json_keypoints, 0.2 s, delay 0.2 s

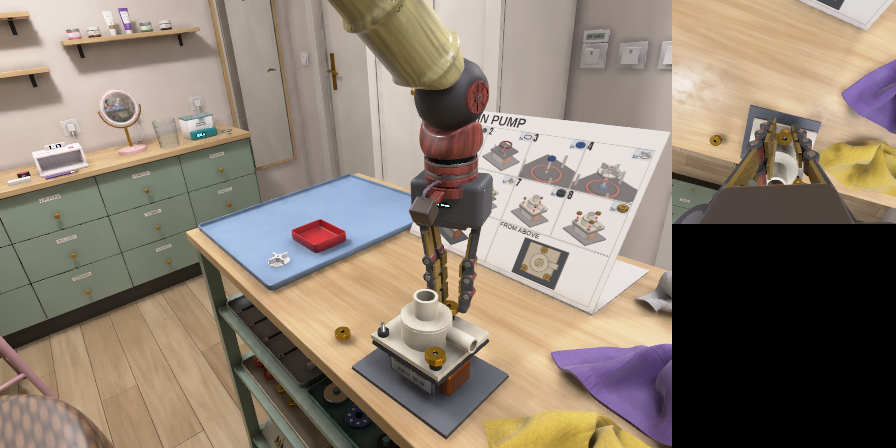R 631 -65 101, 1 0 -100, 30 -95 0, 23. Camera 209 -385 466, 54 73 -42, 77 -63 -11
{"arm": {"points": [629.6, -65.2, 221.1, 624.6, -44.7, 101.0, 637.8, -85.9, 101.2]}}

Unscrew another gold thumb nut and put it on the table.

{"arm": {"points": [628.5, -72.4, 221.2, 638.7, -47.0, 101.3, 621.3, -97.2, 101.0]}}
